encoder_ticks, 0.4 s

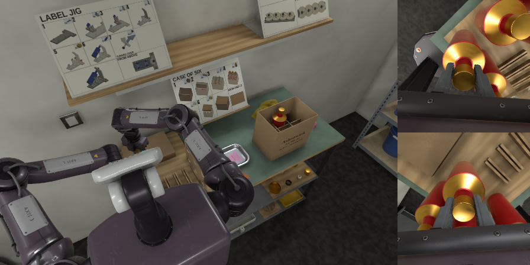R joints 100 1 -124 53 -68 28 11, 612 -54 255, 0 0 -100, -71 -70 0, 31. L joints 112 17 -122 108 -60 13 43, 426 53 257, 0 0 -100, 70 -72 0, 32. Torso joints 925. Base. Camera -183 -9 1214, 60 -28 -75, -46 -89 -4
3191,2055,636,2656,1279,2366,2172,31,3326,2240,659,3279,1365,2190,2534,32,925,0,0,2048

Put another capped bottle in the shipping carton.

3254,2153,691,2829,1245,2321,2220,0,3387,2264,697,3307,1327,2245,2541,0,927,0,0,2048
